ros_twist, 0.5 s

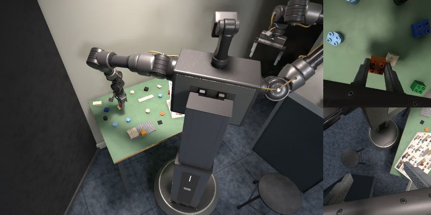R 266 -216 1377, -21 6 -98, 30 95 0, 110. L 221 603 807, 0 0 -100, 54 84 0, 30. Base. Camera -725 38 2022, 63 17 -76, 27 -96 1

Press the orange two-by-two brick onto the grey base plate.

right_twist: {linear: {x: 0.000, y: 0.000, z: 0.000}, angular: {x: 0.00, y: 0.00, z: 0.00}}
right_gripper: {position: 0.110}
left_twist: {linear: {x: -0.121, y: -0.192, z: 0.006}, angular: {x: 0.00, y: -0.01, z: -0.22}}
left_gripper: {position: 0.001}
cmd_vel: {linear: {x: 0.000, y: 0.000}, angular: {z: 0.000}}
